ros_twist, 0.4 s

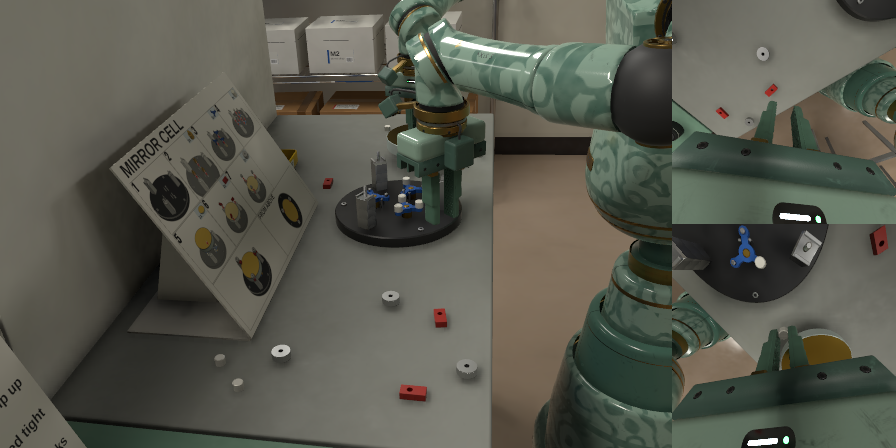R 455 -88 109, -1 -1 -100, 95 -32 -1, 13. L 384 327 156, 0 0 -100, -73 -68 0, 22. Base. Camera 330 1147 587, 21 -85 -48, -98 -20 -8

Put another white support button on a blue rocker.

right_twist: {linear: {x: 0.073, y: 0.244, z: 0.002}, angular: {x: 0.00, y: 0.00, z: 0.00}}
right_gripper: {position: 0.000}
left_twist: {linear: {x: 0.000, y: 0.000, z: 0.000}, angular: {x: 0.00, y: 0.00, z: 0.00}}
left_gripper: {position: 0.022}
cmd_vel: {linear: {x: 0.000, y: 0.000}, angular: {z: 0.000}}
